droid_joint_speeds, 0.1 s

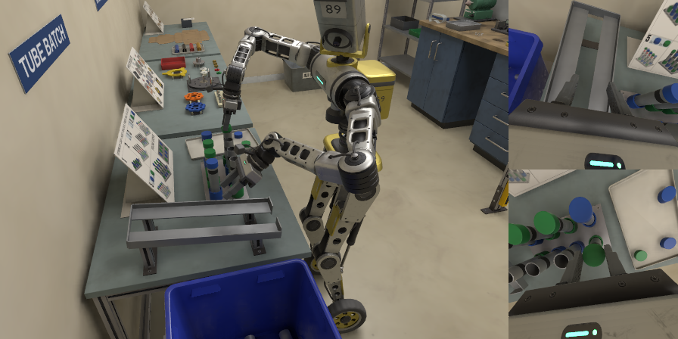R joints 105 39 -108 113 83 -74 75, 449 -136 1021, 25 0 -97, -1 -100 0, 40. L joints 66 70 -84 130 24 -66 78, 476 266 1000, 76 5 -65, 6 -100 0, 53. Torso joints 470. Base. Camera 482 1165 1665, -9 -83 -55, -99 13 -4

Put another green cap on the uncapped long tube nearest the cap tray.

[0.00, 0.04, -0.11, 0.36, -0.64, 0.04, 0.49, 1.00, 0.00, 0.00, 0.00, 0.00, 0.00, 0.01, 0.00, 0.52, 0.000, 0.000, 0.000, 0.00]
